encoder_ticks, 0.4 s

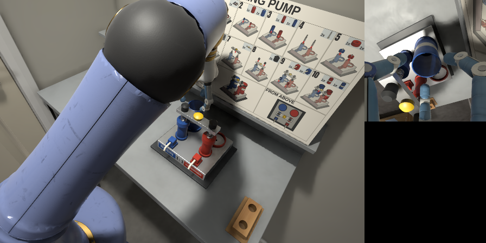R joints 38 38 53 85 -31 73 80, 563 -28 166, 0 0 -100, 49 -87 0, 64, tips 0 -40 146, 35 20 147, -35 20 147. Torso joints 529. Base. Camera 105 -231 589, 61 32 -73, 54 -84 8
2478,2479,2656,3011,1696,2877,2956,64,0,-40,146,35,20,147,-35,20,147,529,0,0,2048

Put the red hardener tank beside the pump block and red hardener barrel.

2412,2481,2669,2961,1694,2929,2941,64,0,-41,146,35,20,147,-35,21,146,529,0,0,2048
